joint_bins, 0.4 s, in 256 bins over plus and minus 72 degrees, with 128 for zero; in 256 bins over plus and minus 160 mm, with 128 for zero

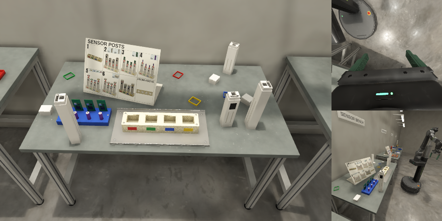R joints -85 23 87 0 71 85, 161 437 387, 0 0 -100, 0 100 0, 110. Torso joints 499. Base. Camera 253 630 926, 58 -38 -72, -53 -85 2

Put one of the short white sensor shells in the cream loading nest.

128 128 128 128 128 128 255 128 163 149 122
